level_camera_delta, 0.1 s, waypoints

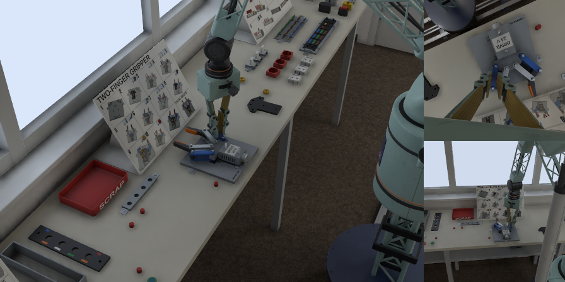R 25 1236 1519, 0 100 0, -84 0 -54, 15. Base. Camera 2105, 0 65 76, 100 0 0

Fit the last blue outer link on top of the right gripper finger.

R500502500500500500510 B500500500
